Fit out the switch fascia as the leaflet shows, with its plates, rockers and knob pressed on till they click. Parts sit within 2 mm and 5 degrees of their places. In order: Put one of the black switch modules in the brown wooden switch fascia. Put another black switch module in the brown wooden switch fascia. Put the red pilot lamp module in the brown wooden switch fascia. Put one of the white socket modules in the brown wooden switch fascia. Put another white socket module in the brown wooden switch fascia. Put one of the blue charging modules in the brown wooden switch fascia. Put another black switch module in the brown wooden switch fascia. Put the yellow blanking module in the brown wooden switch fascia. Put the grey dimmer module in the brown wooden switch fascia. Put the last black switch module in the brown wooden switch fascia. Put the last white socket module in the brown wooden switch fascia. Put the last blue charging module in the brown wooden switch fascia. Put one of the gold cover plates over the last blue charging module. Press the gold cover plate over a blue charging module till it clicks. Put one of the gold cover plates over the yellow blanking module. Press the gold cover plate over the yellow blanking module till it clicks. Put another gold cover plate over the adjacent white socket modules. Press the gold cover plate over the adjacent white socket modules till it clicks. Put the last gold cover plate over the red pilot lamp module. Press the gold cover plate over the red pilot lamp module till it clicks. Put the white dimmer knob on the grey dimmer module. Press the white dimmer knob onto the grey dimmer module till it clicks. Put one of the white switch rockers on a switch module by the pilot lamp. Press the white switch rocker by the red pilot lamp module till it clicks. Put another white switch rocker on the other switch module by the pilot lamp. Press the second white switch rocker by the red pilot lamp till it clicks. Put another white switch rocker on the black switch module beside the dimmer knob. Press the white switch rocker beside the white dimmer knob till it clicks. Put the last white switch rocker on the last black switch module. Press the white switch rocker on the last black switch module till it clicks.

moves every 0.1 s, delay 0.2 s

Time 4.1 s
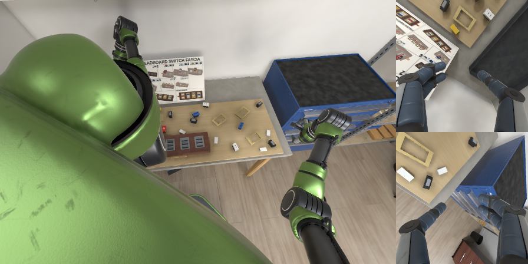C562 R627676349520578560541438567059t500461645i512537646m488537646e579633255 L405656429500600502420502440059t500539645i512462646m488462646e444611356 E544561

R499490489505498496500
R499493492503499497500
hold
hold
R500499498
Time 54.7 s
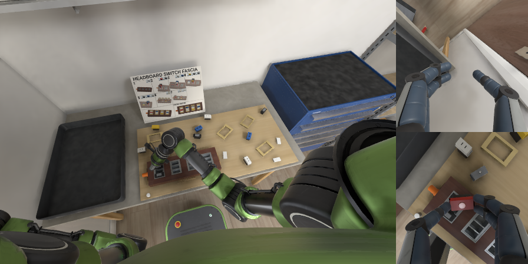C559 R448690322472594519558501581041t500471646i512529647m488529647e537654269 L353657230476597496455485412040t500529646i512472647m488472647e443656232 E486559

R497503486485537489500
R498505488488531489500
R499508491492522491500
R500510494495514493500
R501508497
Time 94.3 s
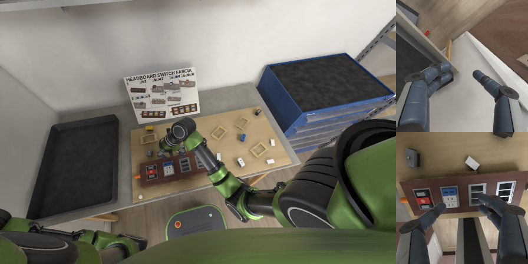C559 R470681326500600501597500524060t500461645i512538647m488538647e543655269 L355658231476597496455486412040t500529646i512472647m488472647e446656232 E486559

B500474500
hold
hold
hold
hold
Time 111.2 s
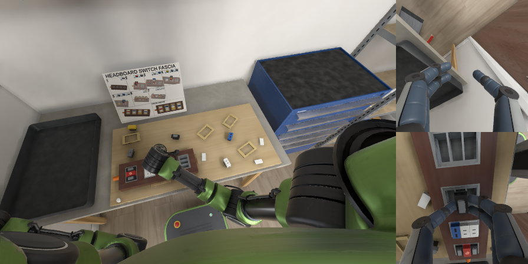C559 R458689318500600498523498403019t500482645i512518646m488518646e537655264 L353657231476597496455486412040t500529646i512472647m488472647e443656232 E486559

R503504499
Rt500506498i500495499m500495499
Rt500508498i500494498m500494498
hold
R501499499t500507498
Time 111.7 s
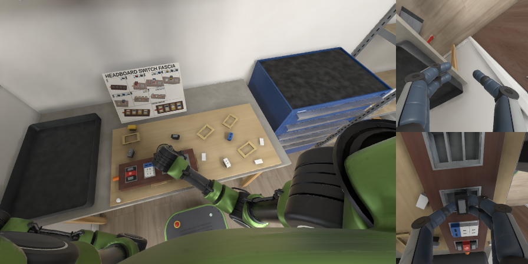C559 R459691318489599495524498403019t500482645i512518646m488518646e543655262 L353657230476597496455485412040t500529646i512472647m488472647e443656232 E486559

Rt500506498i500495499m500495499
Rm500496499
Rt500503499i500498499m500498499 Lt500508500i500492500m500492500
Rt500501500i500500499m500500499 Lt500511500i500489500m500489500
Rt500499500i500501500m500501500
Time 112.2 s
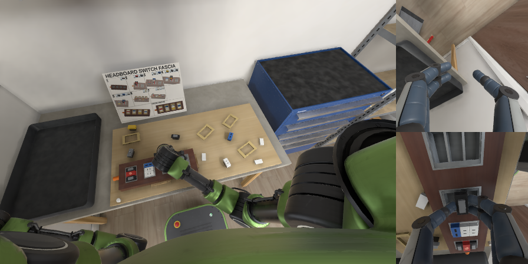C559 R459691318489599495524498403018t500482645i512518646m488518646e543655262 L353657230476597496455485412040t500529646i512472647m488472647e443656232 E486559

Rt500497500i500503500m500503500
Rt500496500i500504500m500504500
Rt500492500i500507500m500508500
Ri500506500m500506500
Ri500505500
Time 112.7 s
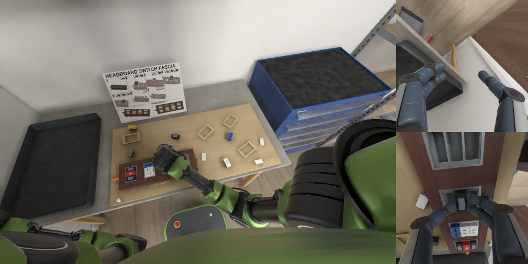C559 R459691318489599495524498403024t500479645i512520646m488520646e543655262 L353657231476597496455485412061t500540646i512462647m488462647e443656232 E486559

Rm500502500
Rt500499500
R501494500 L499500503501500501500
R502486500 L494502509504499502500
R507477505500502500500 L487505521508499503500
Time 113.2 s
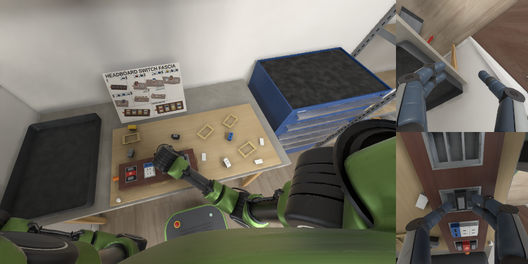C559 R459691318489599495524498403037t500472645i512527646m488527646e543655262 L353657231476597496455485412061t500540646i512462647m488462647e443656232 E486559

R515472514500506501500 L480509533512498504500
R528473526501511501500 L474511547517496505500
R542478538501517501500 L470513559521494506500
R554484545502521501500 L470512567524493505500
R563486548502525501500 L471512572525492504500
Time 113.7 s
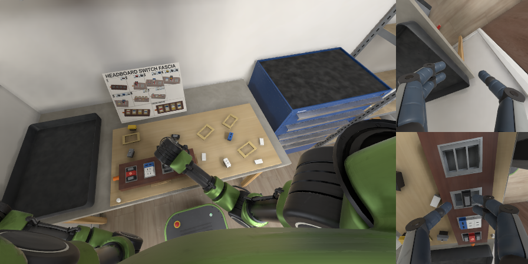C559 R465681324488599497516499401038t500472645i512527646m488527646e542655263 L345661244471595510459497409061t500540646i512462647m488462647e439656233 E486559

R569487545503528500500 L474510574526491503500
R573486542503530500500 L477509576526489501500
R575487536504532500500 L480508578526488499500
R578487531504534500500 L484507579526486497500
R580487526504535499500 L488506580526485494500
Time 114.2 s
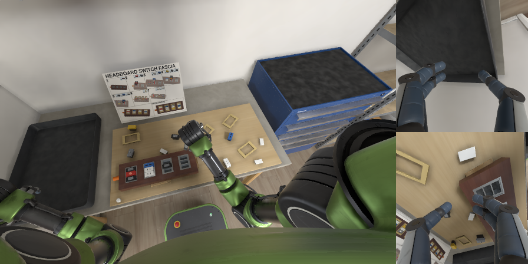C559 R492675343486599504478501403038t500472645i512527646m488527646e546656262 L333666275463585538471529409061t500540646i512462647m488462647e429655238 E486559

R582486521504535499500 L492506581526483492500
R583486515504535498500 L497506581525481489500
R583486509504535498500 L502507581523480486500
R584486502504535497500 L508507581521478484500
R584486497503535497500 L514508581519476481500
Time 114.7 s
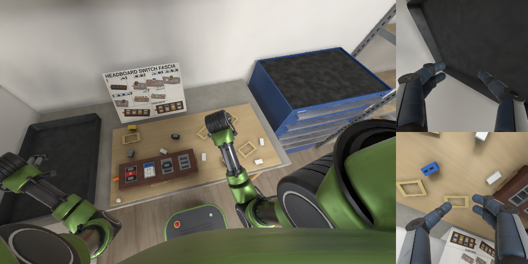C559 R526670353491598515433505426038t500472645i512527646m488527646e549656261 L329669310459571557497562421061t500540646i512462647m488462647e419652247 E486559

R583486490503534497500 L522509580516474478500
R582486485503533497500 L529510577513473476500
R581486478502531497500 L537512573510472474500
R580485472502529496500 L545513568506471472500
R574486468501526497500 L554513562501471471500
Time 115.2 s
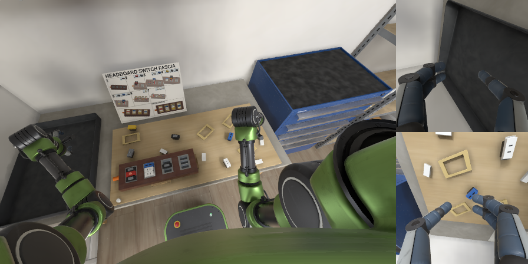C559 R561664350503598521406510467038t500472645i512527646m488527646e550656259 L336673344458569559543572445061t500540646i512462647m488462647e412646261 E486559

R566487466501522497500 L561512556497472470500
R553489470500516497500 L567510548493473471500
R540491475500511498500 L572508541489474471500
R526494483500506498500 L576505533485475472500
L579502526482477474500
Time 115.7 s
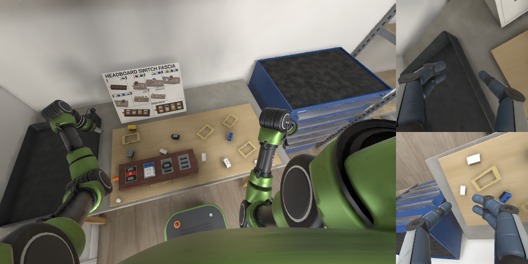C559 R589658337512597520401513499038t500472645i512527646m488527646e549656256 L359679369468586541585545473061t500540646i512462647m488461647e410637278 E486559

L576498518481480477500
R502499498 L569495512481483480500
L557494507484487485500
L542494503488490489500
L527498500492494493500
